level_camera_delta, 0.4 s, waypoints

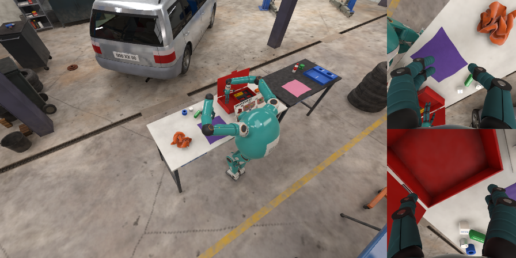R 368 1358 1507, 1 100 0, 1 0 -100, 126, tips 0 -76 145, 12 76 146, -12 75 146. L 117 1165 1040, 0 100 0, -97 0 23, 64, tips 0 41 145, 12 -40 147, -12 -40 147. Base. Camera 1495, -1 79 61, 100 1 0

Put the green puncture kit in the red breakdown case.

R500500500t500500501i500500500m500500500 L500500500500500500499t500500500i500500500m500500499 B517563480
